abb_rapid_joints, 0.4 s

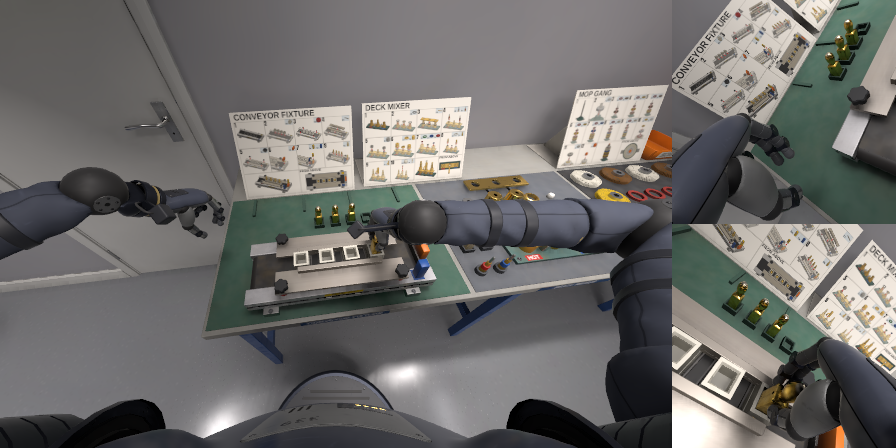R joints 82 45 -95 130 41 -78 83, 461 -104 133, 0 2 -100, 99 14 0, 20, tips 15 29 124, 23 64 126, 6 64 126, -10 42 56, -22 42 51. L joints 93 82 -98 121 77 -49 19, 476 310 174, 0 -1 -100, -91 42 0, 30, tips 15 -24 124, 24 -69 126, 6 -69 126, -10 -40 66, -21 -39 59. Torso joints 697. Base. Head 0 50. Camera 127 0 601, 64 0 -77, 0 -100 0
T_ROB_R: MoveAbsJ [81.6,44.8,-95.0,129.6,41.4,-77.9,83.2], vmax, fine, tool0;
T_ROB_R: g_MoveTo 19.6;
T_ROB_R: Set_thumb [14.7,29.3,124.2];
T_ROB_R: Set_index [23.1,63.8,125.7];
T_ROB_R: Set_middle [5.9,63.9,125.5];
T_ROB_R: Set_ring [-10.4,42.1,55.9];
T_ROB_R: Set_little [-21.9,41.8,50.6];
T_ROB_L: MoveAbsJ [92.8,82.0,-98.0,121.2,76.6,-49.4,18.9], vmax, fine, tool0;
T_ROB_L: g_MoveTo 30.1;
T_ROB_L: Set_thumb [15.1,-24.3,124.4];
T_ROB_L: Set_index [24.0,-69.3,125.8];
T_ROB_L: Set_middle [6.2,-69.5,125.6];
T_ROB_L: Set_ring [-9.8,-40.1,66.3];
T_ROB_L: Set_little [-21.1,-39.4,59.4];
Set_torso [697.4];
Set_base [0.0,0.0,0.0];
Set_head [0.0,50.1];

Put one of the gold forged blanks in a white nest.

T_ROB_R: MoveAbsJ [79.2,44.6,-96.1,128.6,38.3,-76.7,83.7], vmax, fine, tool0;
T_ROB_R: g_MoveTo 4.6;
T_ROB_R: Set_thumb [16.3,50.3,117.3];
T_ROB_R: Set_index [21.7,52.3,122.3];
T_ROB_R: Set_middle [5.5,53.3,121.3];
T_ROB_R: Set_ring [-10.6,42.4,55.7];
T_ROB_R: Set_little [-21.5,41.8,50.5];
T_ROB_L: MoveAbsJ [92.7,82.1,-98.0,121.2,76.6,-49.3,18.9], vmax, fine, tool0;
T_ROB_L: g_MoveTo 30.4;
T_ROB_L: Set_thumb [15.2,-24.5,124.4];
T_ROB_L: Set_index [24.1,-69.2,125.9];
T_ROB_L: Set_middle [6.2,-69.1,125.6];
T_ROB_L: Set_ring [-9.8,-40.4,66.1];
T_ROB_L: Set_little [-21.7,-39.5,58.9];
Set_base [-0.1,0.0,0.0];
